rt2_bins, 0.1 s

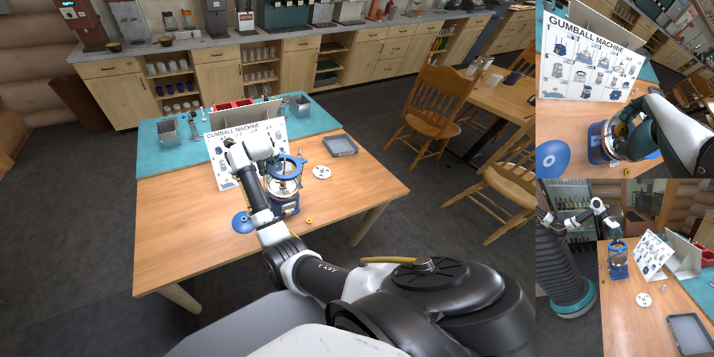R 565 -251 290, 1 2 -100, 79 -62 0, 35, tips 15 22 124, 24 72 125, 7 72 125, -10 40 66, -21 39 59. Base. Head -25 48. Camera 63 -36 839, 61 -28 -74, -42 -91 0

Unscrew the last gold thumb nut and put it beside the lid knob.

0 128 128 128 129 129 86 161 128 128 128 128 128 128 128 128 128 128 128 128 128 128 128 128 128 128 128 128
